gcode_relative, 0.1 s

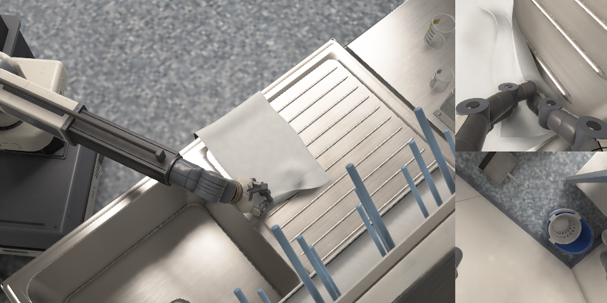R 629 23 1023, 0 0 -100, 0 100 0, 126, tips 0 -75 146, 12 74 147, -12 74 147. L 266 937 915, -19 56 -80, 98 16 -12, 1, tips 0 4 145, 12 -3 147, -12 -24 146. Camera 808 888 2418, -41 -4 -91, -9 100 0

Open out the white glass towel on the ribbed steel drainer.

T2 G91 G1 X0.0 Y0.0 Z0.0 A0.0 B0.0 C0.0 S0.0
